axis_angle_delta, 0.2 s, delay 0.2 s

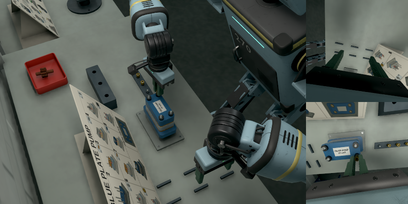R 459 -31 150, -1 0 -100, 14 -99 0, 12. L 473 324 199, 0 0 -100, 100 1 0, 78. Base. Camera 775 598 992, -26 -55 -79, -90 44 -1

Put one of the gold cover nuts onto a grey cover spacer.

right position: 0.1 0.0 0.0; rotation: -0.01 0.00 -1.00 52.6; gripper: 0.0
left position: 0.0 0.0 -0.1; rotation: 0.15 0.98 0.10 0.1
base: 0.0 0.0 0.0
